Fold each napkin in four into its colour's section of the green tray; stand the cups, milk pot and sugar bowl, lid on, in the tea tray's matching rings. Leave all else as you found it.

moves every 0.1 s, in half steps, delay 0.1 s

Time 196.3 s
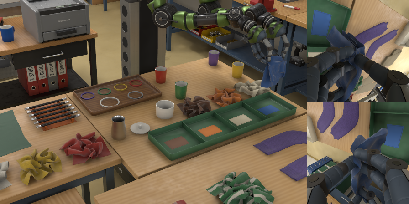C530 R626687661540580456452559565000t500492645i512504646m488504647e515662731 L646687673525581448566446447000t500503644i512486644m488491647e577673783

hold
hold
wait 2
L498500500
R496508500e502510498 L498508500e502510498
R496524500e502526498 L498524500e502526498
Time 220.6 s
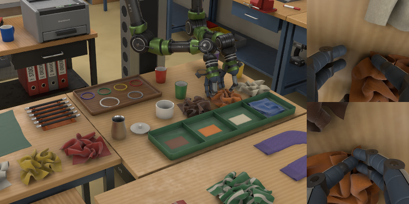C530 R573749693501600501468500595000t500492645i512502646m488504647e488700743 L595748711488599499561507421037t500529646i512475647m488475646e562703806

R453490542500488502500 L490506568504500504500t500498500
R450492540500488502500 L490506568
R450496540500488500500 L490506568t500497500
R448498538500488500500 L490506568
R448500538500488500500 L490506568t500497500
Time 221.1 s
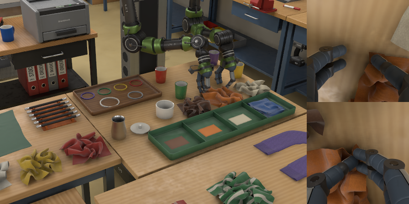C530 R564747701500600500461499592000t500492645i512502646m488504647e478702748 L593748723487599500561508421036t500528646i512475647m488475646e558703816

R446500537500488500500 L490506570
R444500535500488500500 L490506570
R443500533500488500500 L490506568
R445500531500490500500 L491506563
R451500526500490500500 L493506557
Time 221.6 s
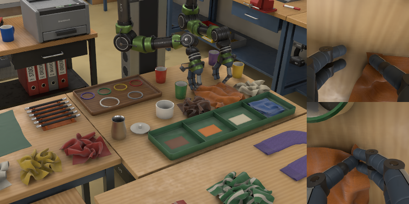C530 R555747707500600500454500589000t500492645i512502646m488504647e465703752 L592748734487599500561508421033t500525645i512475647m488475646e553701827

R460498521500492502500 L493504547
R470498516500494502500 L494504537t500501500
R481500510
R491500505
L499504506
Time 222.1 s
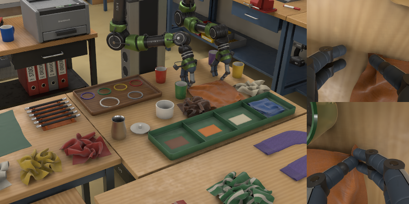C530 R546747712499600500449500586000t500492645i512502646m488504647e457702755 L591749744487599501561508421033t500525645i512475647m488475646e549699834

hold
hold
Lt500501501
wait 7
Lt500502500
hold
hold
R497500506 L497504508
R495500513 L494504517502500500500t500501501
R490500521 L489504527t500501501
R487500528 L484506538
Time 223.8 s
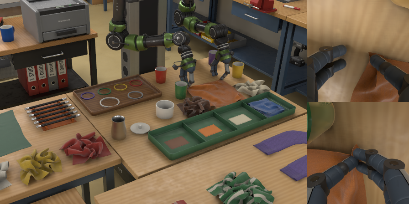C530 R545747713499600500449499586000t500492645i512502646m488504647e456702755 L591748745487599501561509421035t500527645i512475647m488475646e548698835

R482500536 L479506547504500500500
R481500543 L476506555504500498500t500499501
R477502547 L475506559
R477502547 L473506560504500498500
R475504545 L473506560t500499500
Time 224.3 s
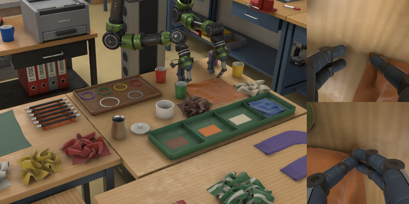C530 R542747720499600500449499586000t500492645i512502646m488504647e451701756 L587748753489599501561508421035t500527646i512475647m488475646e544695843

R477506545 L471508560504500500500t500499500
R477506545 L471508560504500500500
R477506545 L471506560504500500500t500499500
R477508541 L472506556504500500500
R478508537 L476506551504500500500
